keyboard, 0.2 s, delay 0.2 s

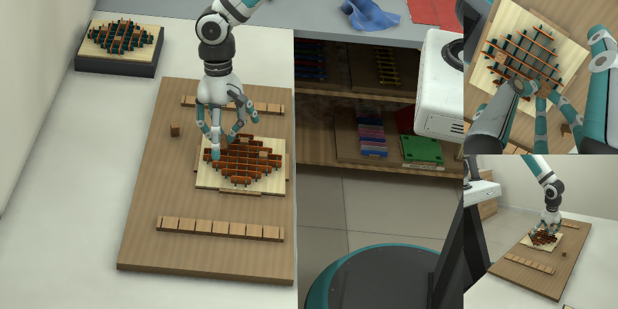R 56 974 1277, 14 97 -20, -88 22 43, 16, tips 0 -14 147, 97 -31 141, 11 15 147, -9 13 146, -96 -31 142. Camera 1068, 5 63 78, 100 -7 0

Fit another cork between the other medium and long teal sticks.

> x14
